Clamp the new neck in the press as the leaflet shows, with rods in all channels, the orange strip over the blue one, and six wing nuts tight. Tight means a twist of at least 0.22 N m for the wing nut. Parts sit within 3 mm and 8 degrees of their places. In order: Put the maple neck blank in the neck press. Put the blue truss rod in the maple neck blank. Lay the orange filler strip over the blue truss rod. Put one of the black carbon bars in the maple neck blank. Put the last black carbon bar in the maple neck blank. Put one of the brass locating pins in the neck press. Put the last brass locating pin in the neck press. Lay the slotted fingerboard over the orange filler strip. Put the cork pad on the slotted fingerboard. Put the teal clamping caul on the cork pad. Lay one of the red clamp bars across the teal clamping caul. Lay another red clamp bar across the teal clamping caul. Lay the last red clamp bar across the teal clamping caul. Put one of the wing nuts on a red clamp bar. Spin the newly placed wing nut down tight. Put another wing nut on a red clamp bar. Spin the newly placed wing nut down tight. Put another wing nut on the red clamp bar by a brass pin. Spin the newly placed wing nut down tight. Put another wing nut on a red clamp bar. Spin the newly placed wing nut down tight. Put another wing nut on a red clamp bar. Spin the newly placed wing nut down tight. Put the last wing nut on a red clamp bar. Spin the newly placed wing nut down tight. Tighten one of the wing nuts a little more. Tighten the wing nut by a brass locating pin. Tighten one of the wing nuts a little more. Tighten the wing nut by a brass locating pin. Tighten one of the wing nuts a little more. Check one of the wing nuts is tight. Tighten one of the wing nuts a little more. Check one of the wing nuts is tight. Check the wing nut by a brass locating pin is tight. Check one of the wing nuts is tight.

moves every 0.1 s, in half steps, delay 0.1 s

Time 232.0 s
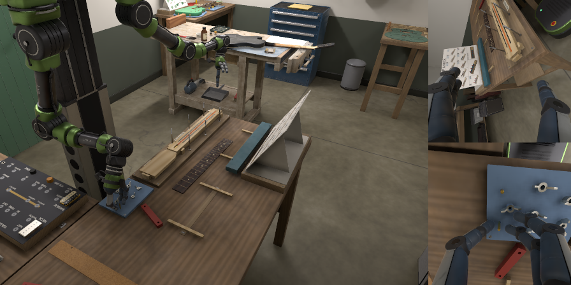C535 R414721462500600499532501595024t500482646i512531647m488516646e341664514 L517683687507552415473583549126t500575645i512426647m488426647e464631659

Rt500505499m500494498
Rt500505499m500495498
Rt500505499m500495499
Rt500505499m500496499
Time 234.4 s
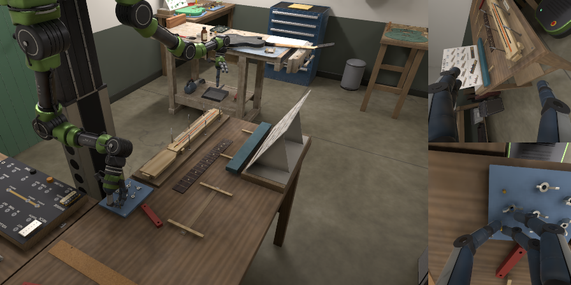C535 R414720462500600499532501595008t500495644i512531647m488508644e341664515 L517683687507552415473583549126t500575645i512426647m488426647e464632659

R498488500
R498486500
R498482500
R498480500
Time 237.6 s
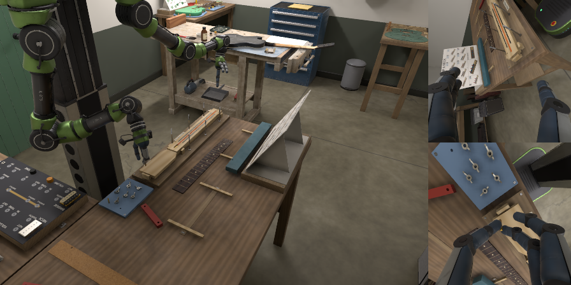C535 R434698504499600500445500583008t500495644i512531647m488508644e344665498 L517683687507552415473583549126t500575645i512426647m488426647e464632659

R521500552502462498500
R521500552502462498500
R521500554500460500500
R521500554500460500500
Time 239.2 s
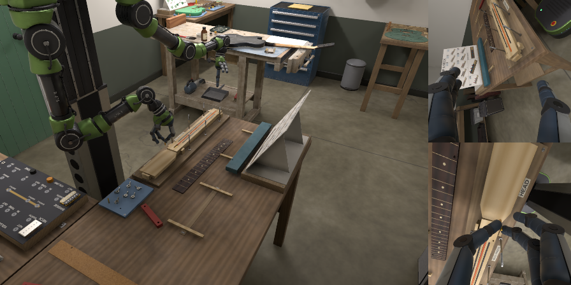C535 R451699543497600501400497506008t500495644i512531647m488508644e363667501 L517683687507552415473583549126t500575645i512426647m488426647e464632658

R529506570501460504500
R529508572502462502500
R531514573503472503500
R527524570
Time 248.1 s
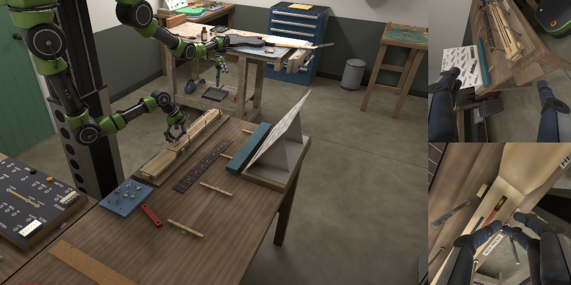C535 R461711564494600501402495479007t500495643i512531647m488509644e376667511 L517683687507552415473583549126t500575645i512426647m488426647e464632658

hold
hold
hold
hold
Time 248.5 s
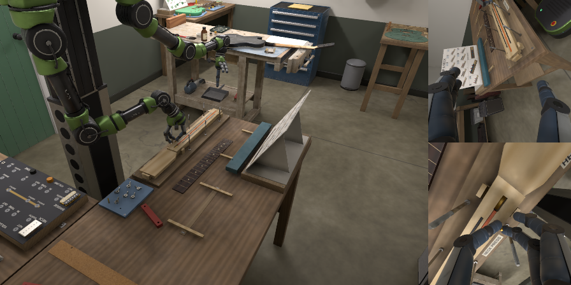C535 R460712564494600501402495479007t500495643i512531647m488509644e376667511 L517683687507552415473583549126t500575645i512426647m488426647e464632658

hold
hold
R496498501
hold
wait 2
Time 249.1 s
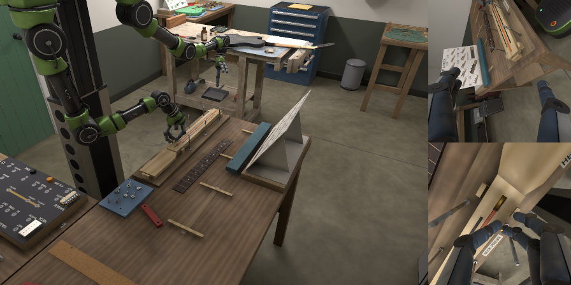C535 R460712564494600501402495479007t500495643i512531647m488509644e376667511 L517683687507552415473583549126t500575645i512426647m488426647e464632658

hold
R498500500
R498502500
hold
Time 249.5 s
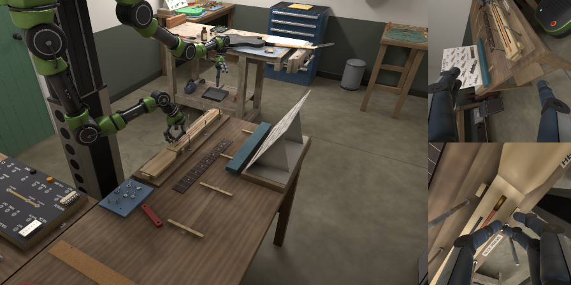C535 R460712564494600501402495479007t500495643i512531647m488509644e376667511 L517683687507552415473583549126t500575645i512426647m488426647e464632658

R498502500
R497502497
R497502497
R497502497
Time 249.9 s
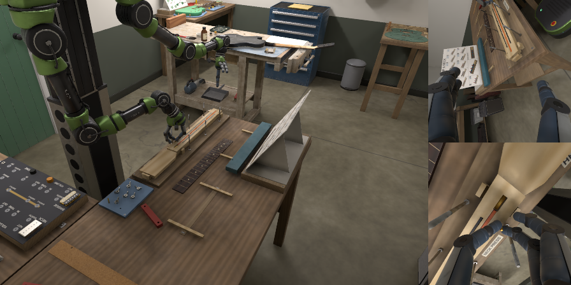C535 R460713564494600501402495479007t500495643i512531647m488509644e376667511 L517683687507552415473583549126t500575645i512426647m488426647e464632658

hold
R498504500
hold
R498498500
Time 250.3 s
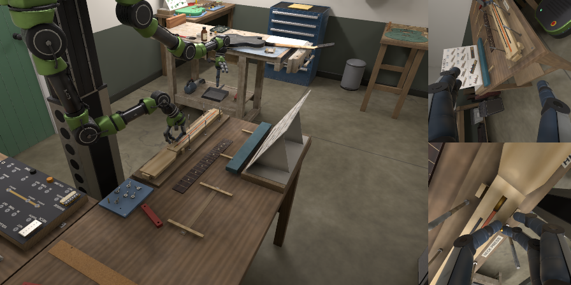C535 R460713564494600501402495479007t500496643i512531647m488508644e376667511 L517683687507552415473583549126t500575645i512426647m488426647e464632658

hold
Rt500502499m500495498
Rt500503498m500494497
Rt500505497
Rt500507496
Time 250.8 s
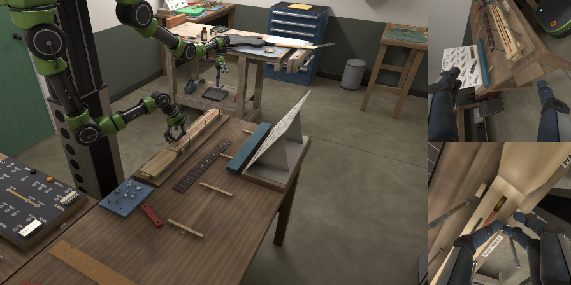C535 R460713564494600501402495479008t500495644i512531647m488509644e376667511 L517683687507552415473583549126t500575645i512426647m488426647e464632658

Rt500497500m500503500
Rt500497500
Rt500496500
Rt500496500m500503499
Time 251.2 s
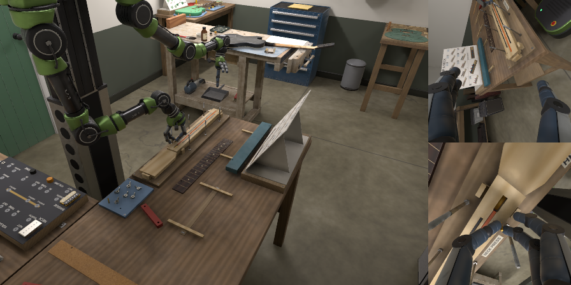C535 R460713564494600501402495479010t500494643i512531647m488511644e376667511 L517683687507552415473583549126t500575645i512426647m488426647e464632658

Rt500494501
Rt500493502m500505501
Rt500493502m500503501
Rt500495502m500501501
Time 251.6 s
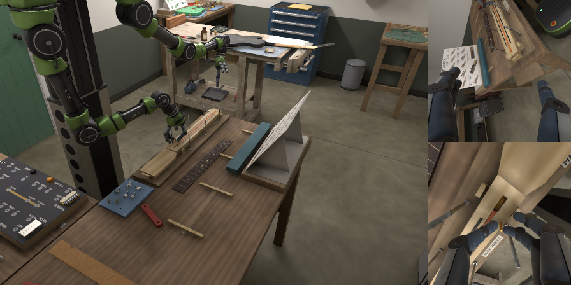C535 R460713564494600501402495479017t500488644i512531647m488513643e376667511 L517683687507552415473583549126t500575645i512426647m488426647e464632658

Rm500500501
hold
Rt500499500
Rm500500501
hold
Rm500501501
Rm500501501
R497486497
R495470497
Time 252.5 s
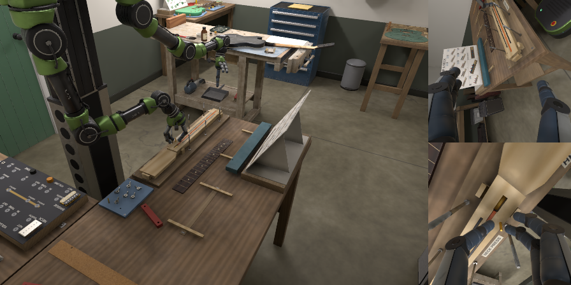C535 R460713564494600501402495479024t500483645i512531647m488516646e376667511 L517683687507552415473583549126t500575645i512426647m488426647e464632658

R494446488
R491428477
R483430457500506500500
R473444438498516498500
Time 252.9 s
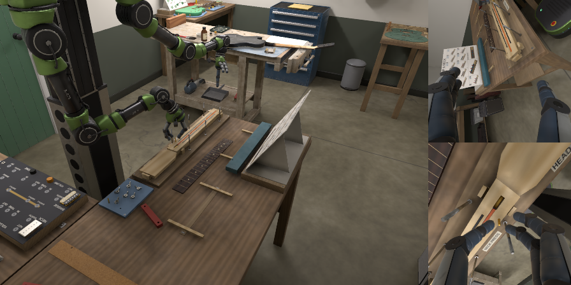C535 R460705563495600501402495479024t500483645i512531647m488516647e376667510 L517683687507552415473583549126t500575645i512426647m488426647e464632658

R462464424498526498500
R457478418497536495500
R453486418497542495500
R453490418497544495500
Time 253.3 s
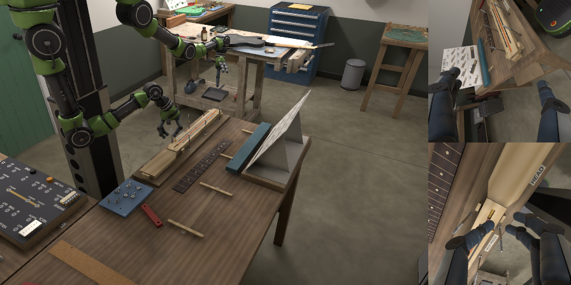C535 R455698552496600501400496491024t500483645i512531647m488516647e369667506 L517683687507552415473583549126t500575645i512426647m488426647e464632658

R454492422497544495500
R455496426497544495500
R457498429497544495500
R457498429498544498500
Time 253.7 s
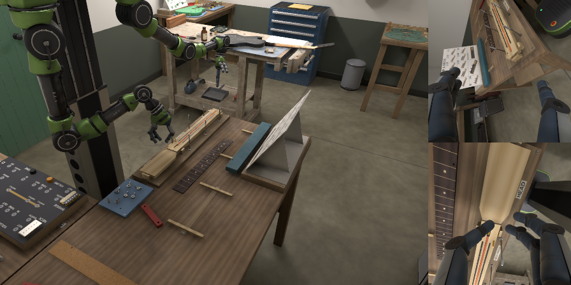C535 R448697538499600500401499517024t500483645i512531647m488516647e359667500 L517683687507552415473583549126t500575645i512426647m488426647e464632658

R460500431498544500500
R461500438500544500500
R464502443500544500500
R463502444498546500500
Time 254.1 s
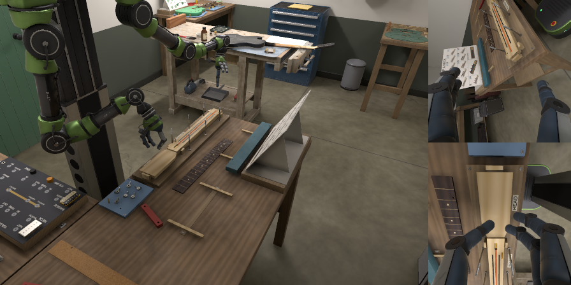C535 R441697527500600500409500541024t500483645i512531647m488516647e352666496 L517683687507552415473583549126t500575645i512426647m488426647e464632658

R463502446498546500500
R463502446498544500500
R461504446500544500500
R460504444500544500500
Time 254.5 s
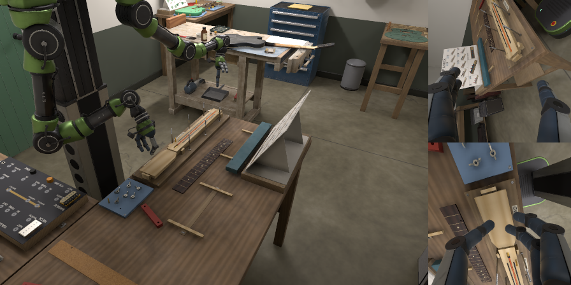C535 R436697518501600500423501564024t500483645i512531647m488516647e346665494 L517683687507552415473583549126t500575645i512426647m488426647e464632659

R460504444500544502500
R460504444498544502500
R456504441498544502500
R455504438498546500500
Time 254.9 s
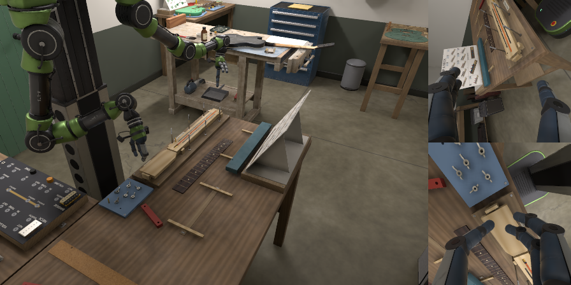C535 R429698508500600500442500581024t500483645i512531647m488516647e340664494 L517683687507552415473583549126t500575645i512426647m488426647e464632659

R449504435500546500500
R446508432500544500500
R441510427500544500500
R442510423498544500500
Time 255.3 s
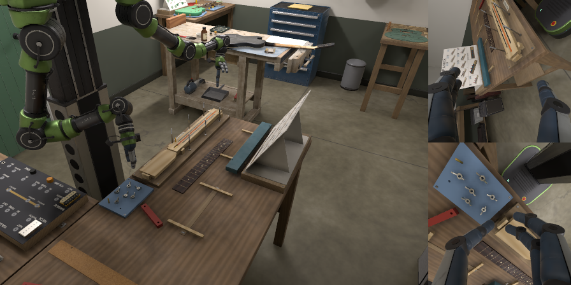C535 R421699498500600500465500594024t500483645i512531647m488516647e333661496 L517683687507552415473583549126t500575645i512426647m488426647e464631659

R440512423498544500500
R440514423498544502500
R441518427500544502500
R442522429500544500500
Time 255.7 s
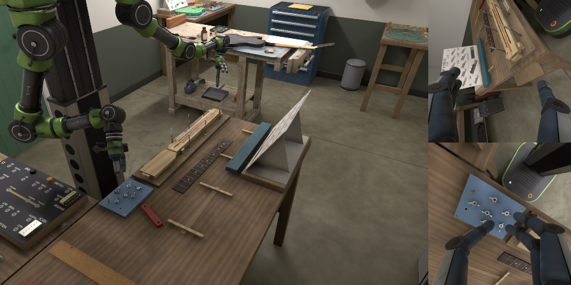C535 R412701485500600500490500599024t500483645i512531647m488516647e325658504 L517683687507552415473583549126t500575645i512426647m488426647e464631659

R447536435500542500500
R455550438498536500500
R466556449498526502500
R474554461498518502500
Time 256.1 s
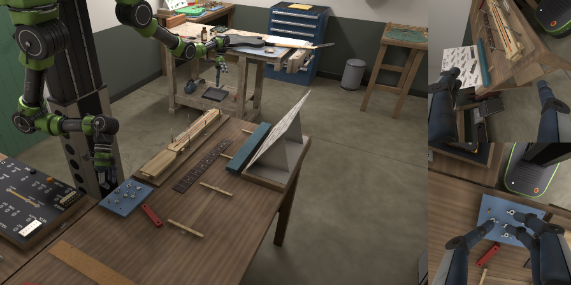C535 R403706474500600500514500599024t500483645i512531647m488516647e324657517 L517683687507552415473583549126t500575645i512426647m488426647e464631659

R485540474498512500500
hold
hold
R497502497500500500500
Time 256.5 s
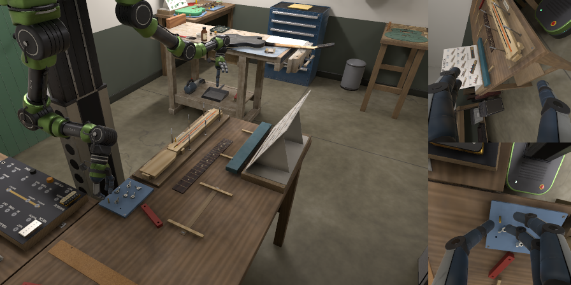C535 R400713469500600500523500597024t500483645i512531647m488516647e326657521 L517683687507552415473583549126t500575645i512426647m488426647e464632659

hold
hold
R500508500
R500514498
R502520498
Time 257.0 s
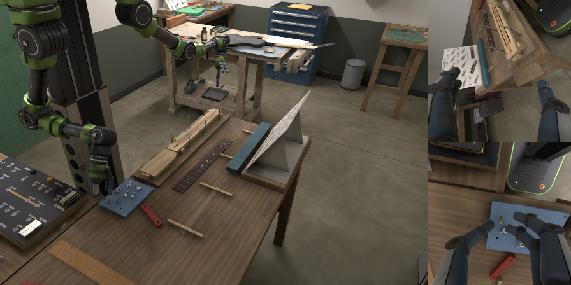C535 R400714469500600500523500597024t500483645i512531647m488516647e326657522 L517683687507552415473583549126t500575645i512426647m488426647e464631659

R500522498
R500524498
R498524498
R498522498
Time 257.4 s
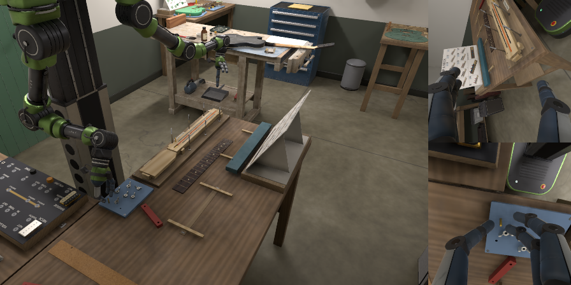C535 R401718469500600500523500597024t500483645i512531647m488516647e326657521 L517683687507552415473583549126t500575645i512426647m488426647e464631659

R498518500
hold
hold
hold
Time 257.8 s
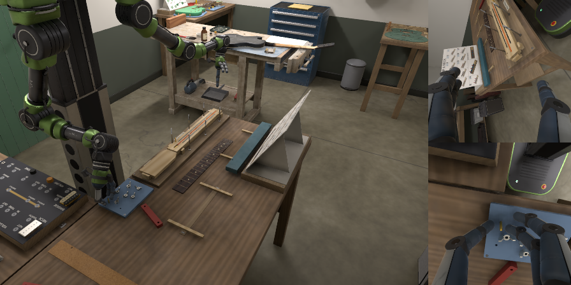C535 R401721469500600500523500597024t500483645i512531647m488516647e327657521 L517683687507552415473583549126t500575645i512426647m488426647e464631659

hold
Rt500505500m500494498
hold
Rm500494498
Rt500506499m500495498
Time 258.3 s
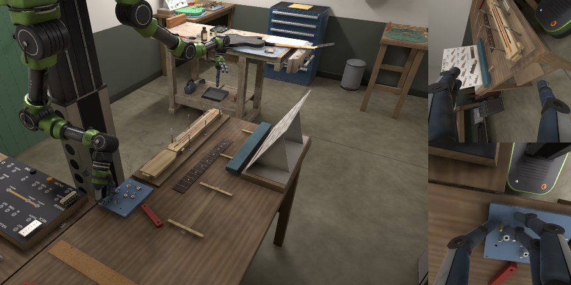C535 R401721469500600500523500597018t500486645i512531647m488512645e326657521 L517683687507552415473583549126t500575645i512426647m488426647e464631659

Rt500506498m500495498
Rt500506498m500495498
Rt500506498m500496499
Rt500505499m500496499
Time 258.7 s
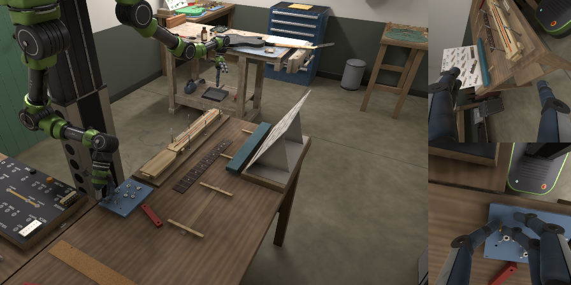C535 R401721469500600500523500597011t500492644i512531647m488508644e326657521 L517683687507552415473583549126t500575645i512426647m488426647e464631659

Rt500505499
hold
Rm500495498
hold
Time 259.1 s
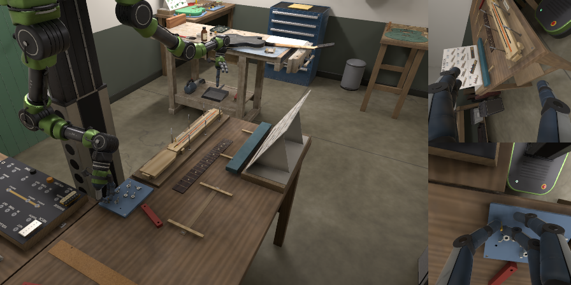C535 R401721469500600500523500597009t500494644i512531647m488508644e326657521 L517683687507552415473583549126t500575645i512426647m488426647e464631659

hold
R498498498
R498494500
R498490500
R498488500
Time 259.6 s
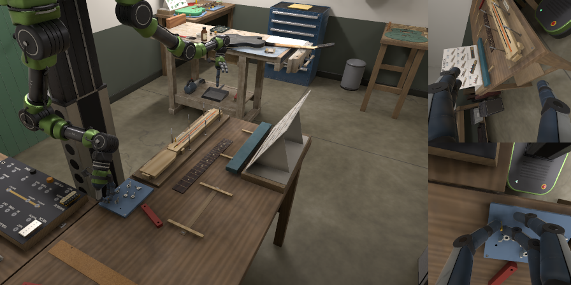C535 R401721469500600500523500597008t500494644i512531647m488508644e327657521 L517683687507552415473583549126t500575645i512426647m488426647e464631659

R498488498
R498486498
R498484500
R498480500
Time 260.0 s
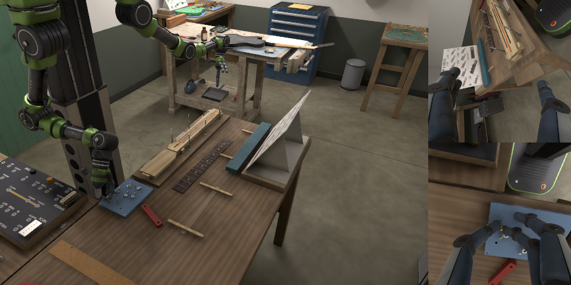C535 R401718469500600500523500597008t500494644i512531647m488508644e326657521 L517683687507552415473583549126t500575645i512426647m488426647e464631659

R496478499
R496476499
R496474499
R498472498
